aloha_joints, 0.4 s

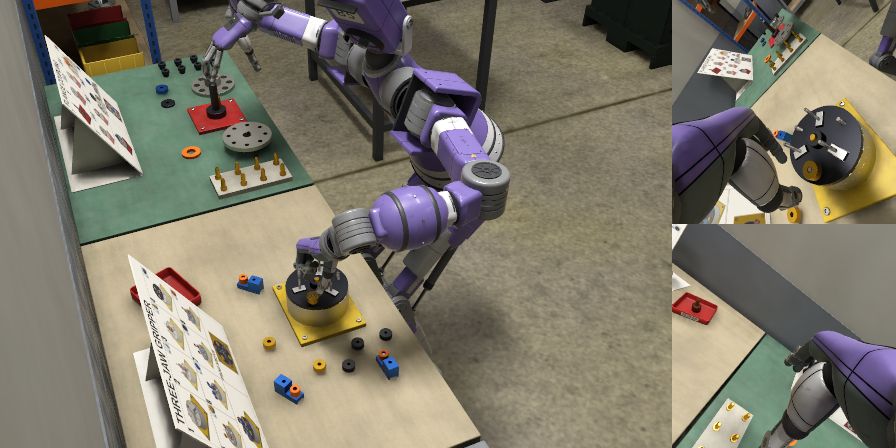R joints 132 48 -52 125 -94 114 -109, 422 -156 331, 0 0 -100, 100 0 0, 96, tips 15 -12 123, 21 106 124, 4 106 125, -13 107 122. L joints 142 83 -107 86 128 -76 -90, 475 413 141, 25 3 -97, -9 100 0, 20, tips 16 -23 125, 15 -71 125, 6 -43 70, -10 -40 63. Torso joints 362. Base. Camera 888 1447 1211, -32 -70 -64, -90 43 -2
[2.471, 1.452, -1.875, 1.508, 2.231, -1.322, -1.577, 0.20, 0.016, -0.023, 0.125, 0.015, -0.071, 0.125, 0.006, -0.043, 0.070, -0.010, -0.040, 0.063, 2.310, 0.842, -0.912, 2.189, -1.643, 1.991, -1.909, 1.00, 0.015, -0.012, 0.123, 0.021, 0.106, 0.124, 0.004, 0.106, 0.125, -0.013, 0.107, 0.122, 0.362, 0.000, 0.000, 0.000]

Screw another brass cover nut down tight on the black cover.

[2.454, 1.591, -1.787, 1.756, 1.645, -1.012, -0.495, 0.21, 0.015, -0.022, 0.125, 0.015, -0.071, 0.125, 0.006, -0.044, 0.073, -0.010, -0.040, 0.066, 2.310, 0.842, -0.913, 2.189, -1.643, 1.992, -1.909, 1.00, 0.015, -0.012, 0.123, 0.021, 0.106, 0.124, 0.004, 0.106, 0.125, -0.013, 0.107, 0.122, 0.362, 0.000, 0.000, 0.000]
